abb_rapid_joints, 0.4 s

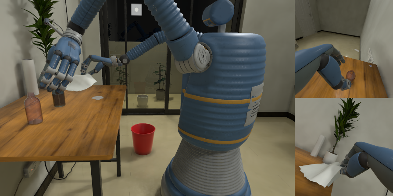R joints 110 -13 37 61 -44 23 14, 858 345 829, 37 59 -72, 55 49 68, 0, tips 26 63 199, 37 84 201, 7 81 199, -22 81 194. L joints 165 30 -17 108 -70 -85 -172, 403 791 919, 14 55 -82, 97 -25 0, 90, tips 27 -17 198, 37 -132 200, 7 -133 200, -22 -134 194. Torso joints 16. Camera -422 1088 1100, 63 -71 -30, -74 -67 2
T_ROB_R: MoveAbsJ [110.2,-13.4,37.2,61.3,-43.6,23.5,14.3], vmax, fine, tool0;
T_ROB_R: g_MoveTo 0.0;
T_ROB_R: Set_thumb [26.2,62.7,198.6];
T_ROB_R: Set_index [37.2,83.7,201.0];
T_ROB_R: Set_middle [7.1,81.5,198.7];
T_ROB_R: Set_ring [-21.8,80.7,193.9];
T_ROB_L: MoveAbsJ [165.4,30.2,-16.6,107.7,-70.1,-84.8,-172.1], vmax, fine, tool0;
T_ROB_L: g_MoveTo 89.5;
T_ROB_L: Set_thumb [26.6,-17.1,198.1];
T_ROB_L: Set_index [36.8,-132.3,199.9];
T_ROB_L: Set_middle [7.2,-132.7,199.6];
T_ROB_L: Set_ring [-21.9,-133.6,193.6];
Set_torso [16.1];

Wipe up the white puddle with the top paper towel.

T_ROB_R: MoveAbsJ [124.0,-12.0,40.3,74.3,-42.7,19.7,16.2], vmax, fine, tool0;
T_ROB_R: Set_thumb [29.4,90.7,187.7];
T_ROB_R: Set_index [36.3,64.6,193.9];
T_ROB_R: Set_middle [7.3,76.0,196.7];
T_ROB_R: Set_ring [-21.8,80.6,193.9];
T_ROB_L: MoveAbsJ [165.4,30.2,-16.6,107.8,-70.1,-84.7,-172.0], vmax, fine, tool0;
T_ROB_L: g_MoveTo 89.7;
T_ROB_L: Set_thumb [26.7,-16.7,198.1];
T_ROB_L: Set_index [36.8,-132.6,199.9];
T_ROB_L: Set_middle [7.2,-132.5,199.6];
T_ROB_L: Set_ring [-21.9,-133.1,193.6];
